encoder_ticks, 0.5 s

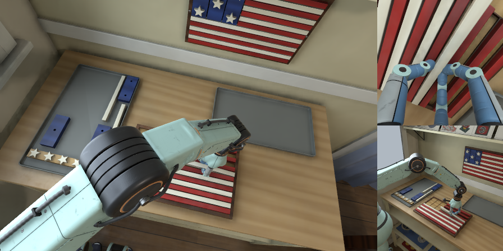R joints 45 57 70 5 58 -44, 417 -414 881, -8 13 -99, 99 -7 -9, 10, tips 0 -18 146, 6 8 142, -6 9 142. Torso joints 320. Base. Camera 160 -308 1647, 47 -3 -88, 14 -99 10
2560,2695,2850,2111,2713,1548,10,0,-18,146,6,8,142,-6,9,142,320,0,0,2048

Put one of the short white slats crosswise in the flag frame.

2560,2697,2845,2111,2713,1548,19,0,-23,147,11,11,143,-11,11,143,319,0,0,2048
